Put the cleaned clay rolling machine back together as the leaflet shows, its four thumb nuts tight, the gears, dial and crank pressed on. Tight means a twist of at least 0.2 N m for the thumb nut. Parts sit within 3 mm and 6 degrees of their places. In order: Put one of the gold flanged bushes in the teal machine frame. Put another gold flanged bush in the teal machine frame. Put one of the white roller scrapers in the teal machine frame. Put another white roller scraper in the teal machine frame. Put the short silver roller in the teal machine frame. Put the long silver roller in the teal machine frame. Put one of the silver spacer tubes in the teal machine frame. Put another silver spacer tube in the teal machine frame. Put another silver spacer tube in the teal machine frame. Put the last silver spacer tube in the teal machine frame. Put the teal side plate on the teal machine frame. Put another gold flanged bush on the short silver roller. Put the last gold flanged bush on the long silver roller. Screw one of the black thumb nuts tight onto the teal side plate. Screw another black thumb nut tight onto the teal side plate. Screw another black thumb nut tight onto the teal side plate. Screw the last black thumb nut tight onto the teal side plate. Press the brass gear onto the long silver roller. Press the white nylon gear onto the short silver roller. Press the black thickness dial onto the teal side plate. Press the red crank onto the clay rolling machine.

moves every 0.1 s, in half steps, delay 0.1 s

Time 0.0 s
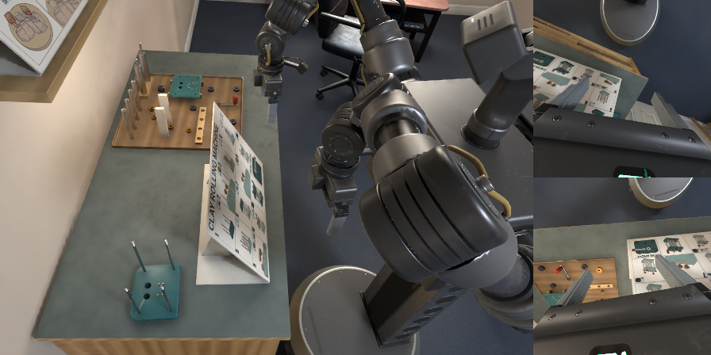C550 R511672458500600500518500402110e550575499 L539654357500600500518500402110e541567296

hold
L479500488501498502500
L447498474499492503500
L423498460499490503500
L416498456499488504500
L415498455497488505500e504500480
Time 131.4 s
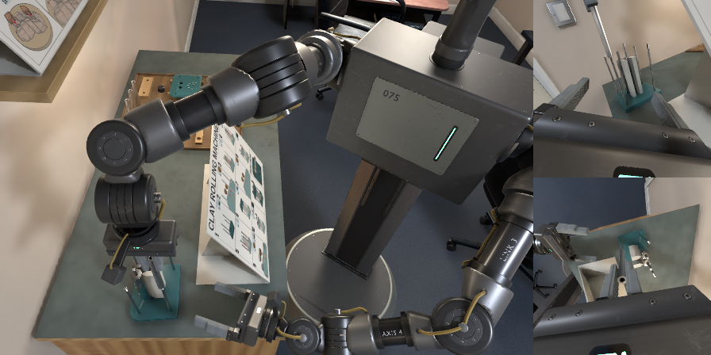C550 R456664327500600500400500498013e507580364 L479699324405500530526550583110e603670305

R500512500
R500510500
hold
R500502500
hold
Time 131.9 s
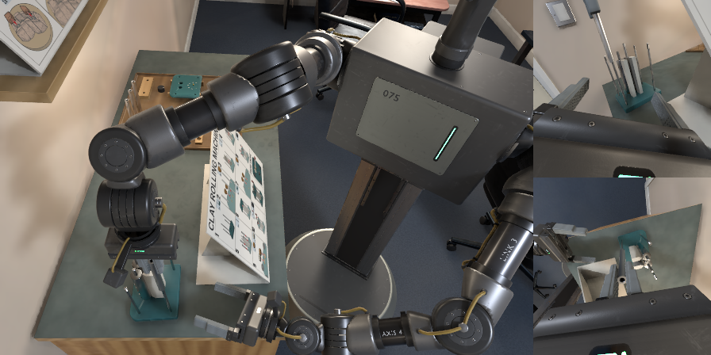C550 R456666327500600500400500498013e507581363 L479699324405500530526550583110e603670305

hold
hold
hold
R499498502
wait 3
R500504500
R500510500
R500522500
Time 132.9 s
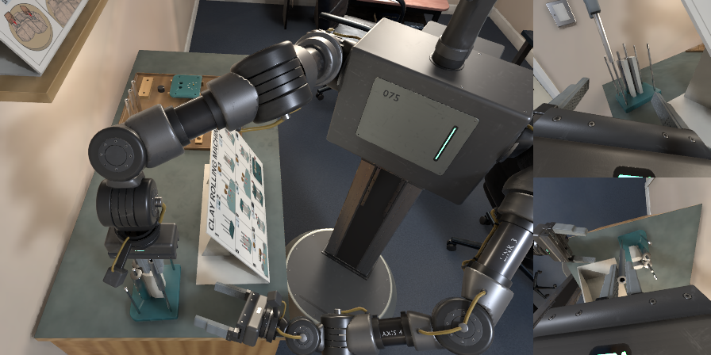C550 R456667327500600500400500498013e506582363 L479699324405500530526550583110e603670305

R500530500
R499540502
R499544502
R499546502
R500548500
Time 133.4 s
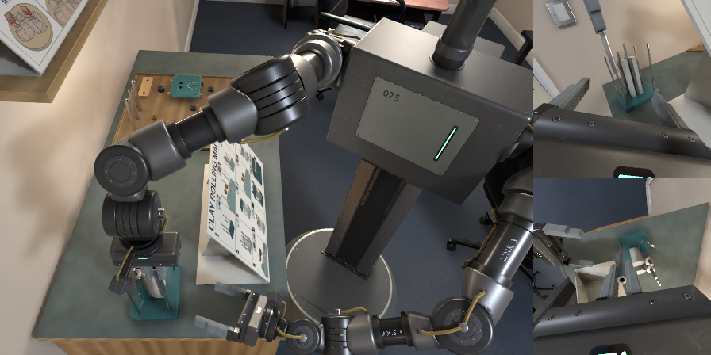C550 R456675327500600500400500498013e506586361 L479699324405500530526550583110e603670305

R498546499
R498546499
R498544499
R498546499
R498546499
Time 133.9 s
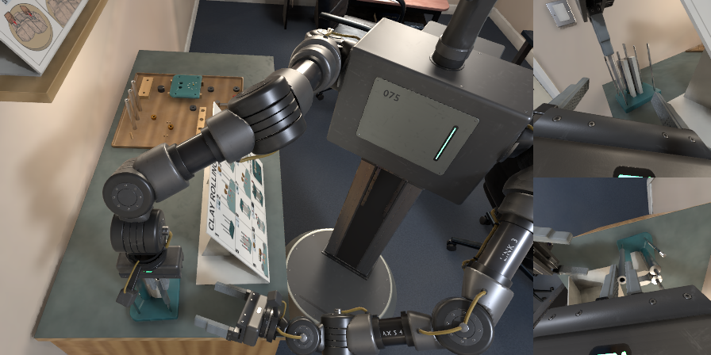C550 R456687327500600500400500498013e505594359 L479699324405500530526550583110e603670305

R500546500
R500540500
R499534502
R499524502
R498516499
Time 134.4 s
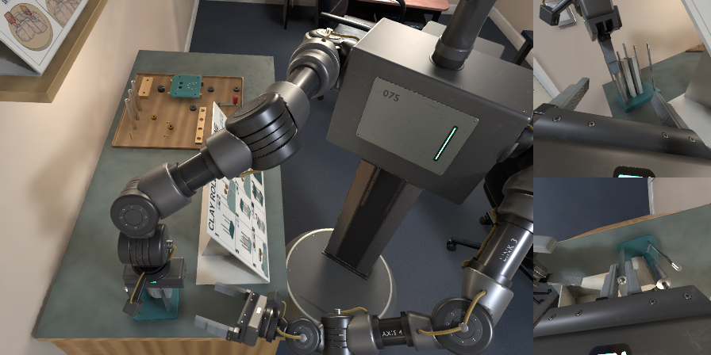C550 R456698327500600500400500498013e505602357 L479699324405500530526550583110e603670305

R498512499
R500510500
R500508500
R500506500
hold
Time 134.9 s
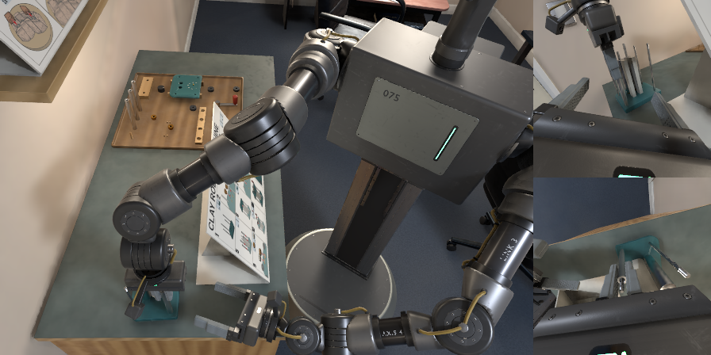C550 R456701327500600500400500498013e504604357 L479699324405500530526550583110e603670305

hold
hold
R499504502500500500514
R499504502500500500511
hold
hold
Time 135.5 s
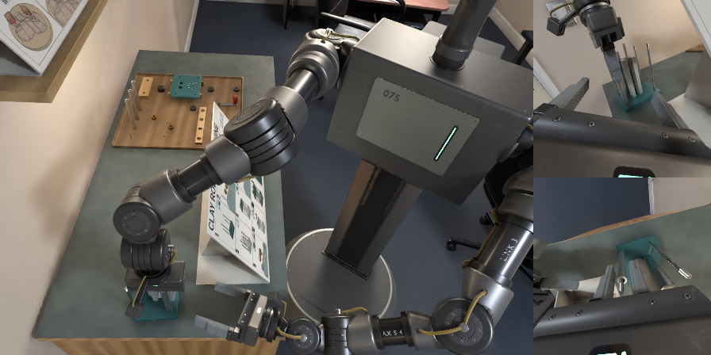C550 R456702327500600500400500498027e504604357 L479699324405500530526550583110e603670305

R501498498
hold
hold
hold
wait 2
R500490500
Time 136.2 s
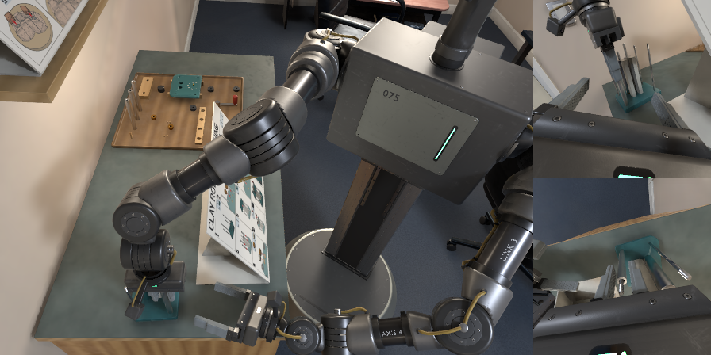C550 R456702327500600500400500498024e504604357 L479699324405500530526550583110e603670305

R502476501
R500454500
R501436503
R499418502
R500412509
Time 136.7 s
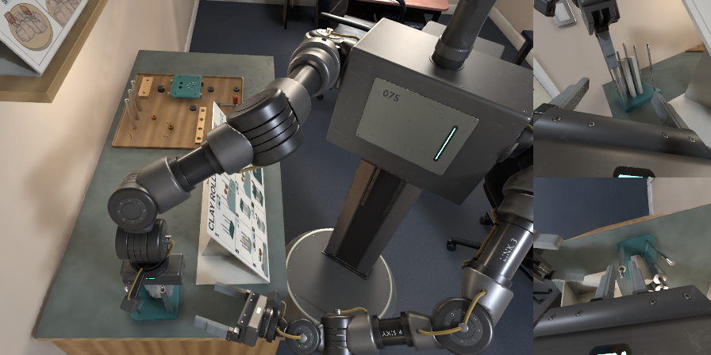C550 R456691327500600500400500498024e505599358 L479699324405500530526550583110e603670305

R495428535e512442512
R493454565500500500505
R491480586
R489496595
R486504597
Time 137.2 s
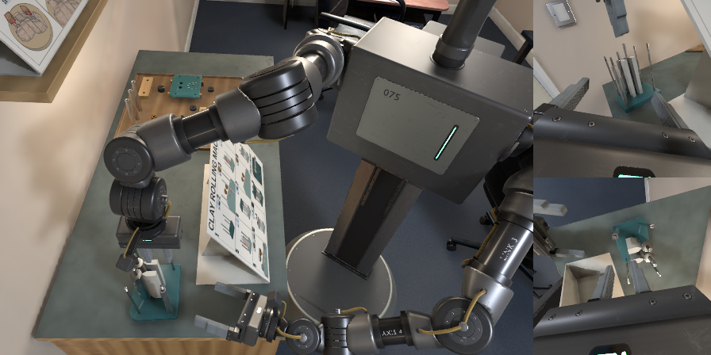C550 R454678341499600499400499498029e510586359 L479699324405500531526550583110e603670305

R487504595
R487502595
R488500597e480490511
R485502598503500499504
R485502598
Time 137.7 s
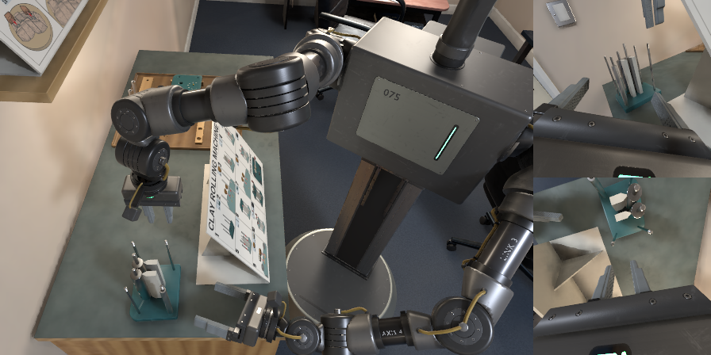C550 R450679366499600499400499498029e508585361 L479699324405500530526550583110e603670305

R486504597
R485502594
R484504596
R481506597e449498532
R478508595
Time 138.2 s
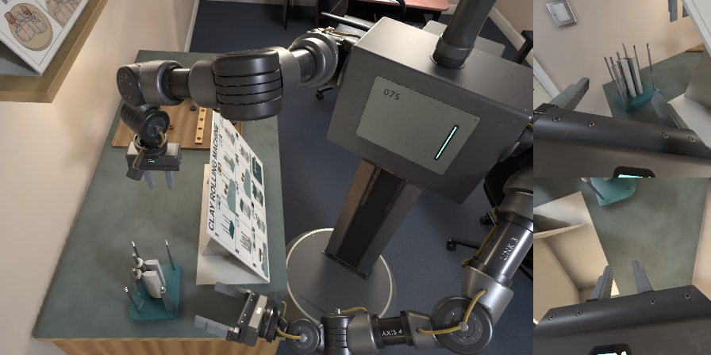C550 R446680390500600500400500498033e498584366 L479699324405500531526550583110e603670305

R479508593500500500503
R477508592
R477510592
R476510594502500501495
R477510592
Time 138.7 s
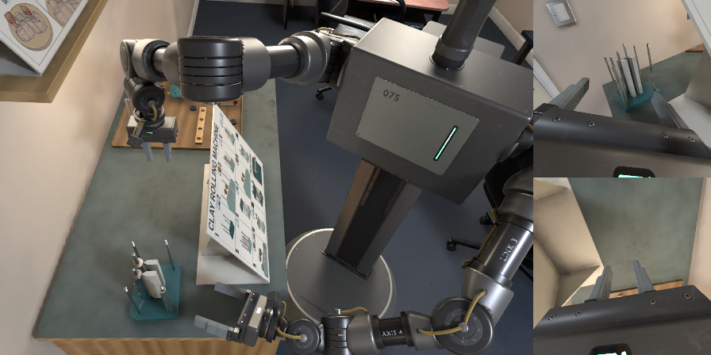C550 R440682414500600499400500498036e482585376 L479699324405500530526550583110e603670305

R477510592
R475508592e441504566
R475510592
R475510592
R472512593500500500500
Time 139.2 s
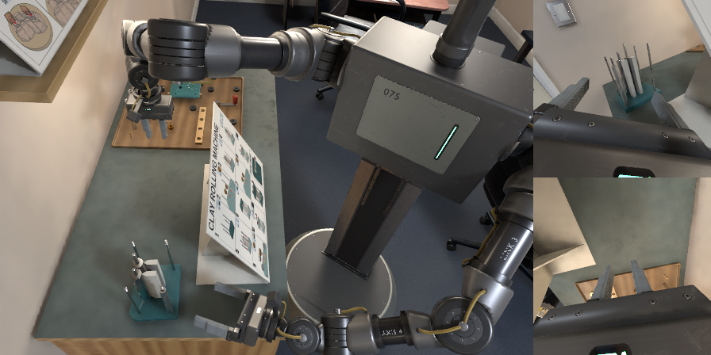C550 R434685438500600500400500498031e467587392 L479699324405500530526550583110e603670305

R469510591
R463508589
R458506586
R451508581
R446508579
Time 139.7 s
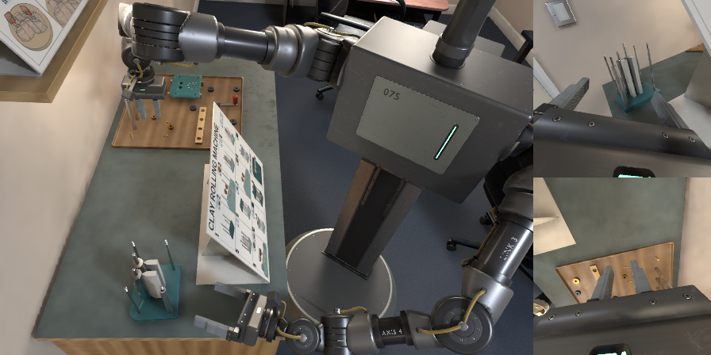C550 R424687461500600500400500498031e455592412 L479699324405500530526550583110e603670305

R439508574
R434508569
R433508567
R434510565
R438520562
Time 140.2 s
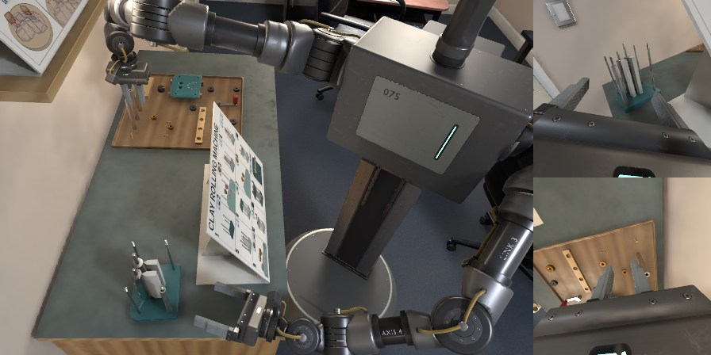C550 R408689480500600500400500498031e448597436 L479699324405500530526550583110e603670305

R445536555
R465554535
R485562515
R496550500
R500532496
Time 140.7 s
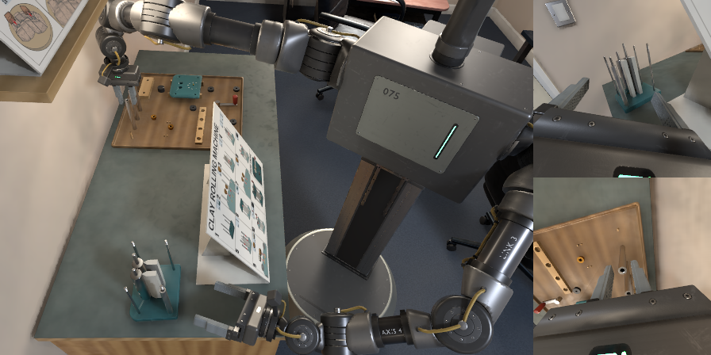C550 R398701489500600500400500498031e447608456 L479699324405500530526550582110e603670305

R501514498
R502504501
hold
hold
hold
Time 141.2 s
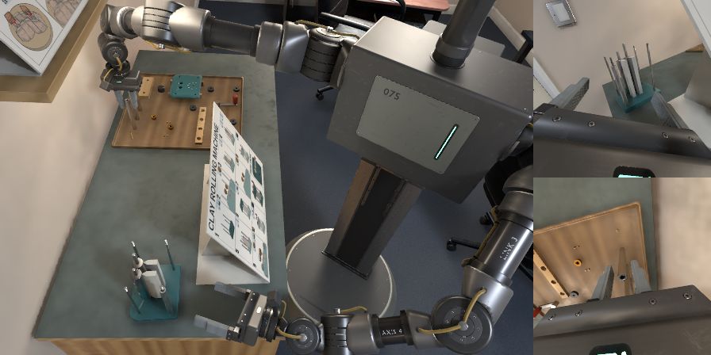C550 R398704489500600500400500498031e447611456 L479699324405500530526550583110e602670305

hold
R500500500500500500469
hold
hold
hold
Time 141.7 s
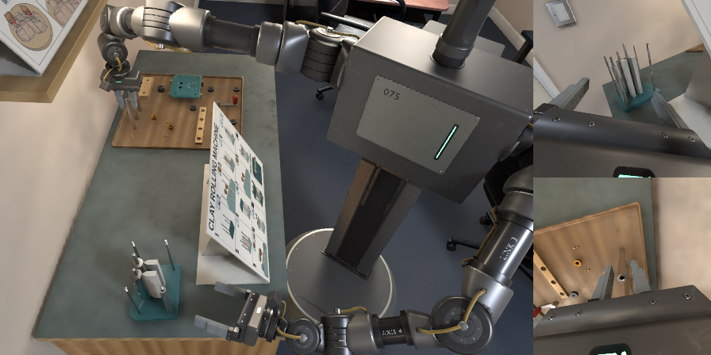C550 R398704489500600500400500498023e447611456 L479699324405500530526550583110e602670305

hold
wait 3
R502490501
R502476501
R503454499e503462493
R507438494
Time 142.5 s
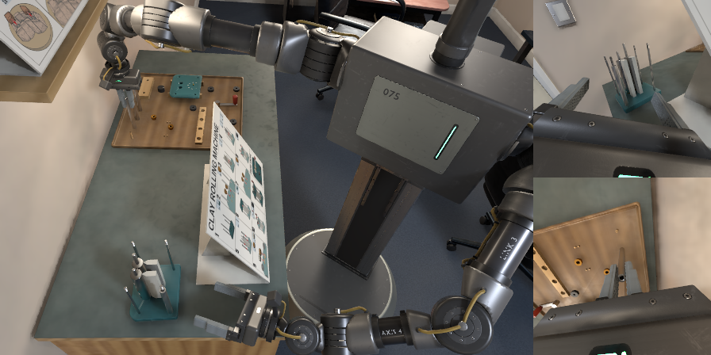C550 R398702489500600500400500498013e447609456 L479699324405500530526550583110e602670305

R524436476
R544446454
R558464438
R566478431
R568486430
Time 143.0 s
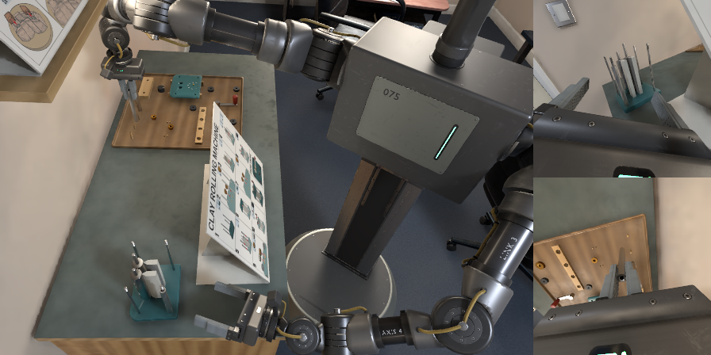C550 R406689481499600500400499498013e448597441 L479699324405500531526550583110e603670305

R568488430e522476405
R570488430
R571488428
R571488428
R569488428
